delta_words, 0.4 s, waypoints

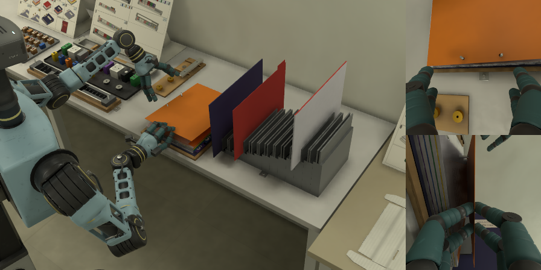R -195 1147 1305, 62 0 78, 0 -100 1, 0, tips 19 -5 129, 19 6 130, -19 6 130, -19 -5 130. L -221 1116 1510, 53 84 -15, -60 24 -76, 112, tips 19 66 131, 19 -66 131, -19 -66 131, -19 66 131. Base. Camera 1211, -5 67 74, 100 7 0

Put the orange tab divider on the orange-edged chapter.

R down 3 tipnear 14 tipleft 11 open 2t500496500i500503500m500504500r500496500 L right 0 tipaway 0 B500500500
